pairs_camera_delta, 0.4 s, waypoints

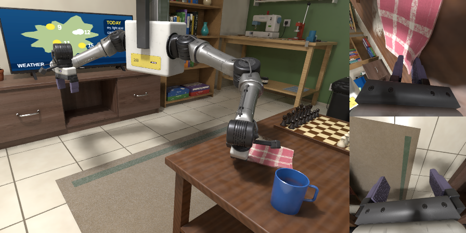R -522 -139 1123, -4 93 37, -84 -23 49, 94. L 240 124 816, 28 43 86, -34 88 -34, 22. Camera 437, 4 -93 -37

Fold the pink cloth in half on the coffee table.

R: position x=+0 y=+0 z=+0 rotation rx=+0.0 ry=-0.1 rz=+0.0 | L: position x=-7 y=-13 z=-20 rotation rx=-1.5 ry=-0.5 rz=+0.9 grip=+11
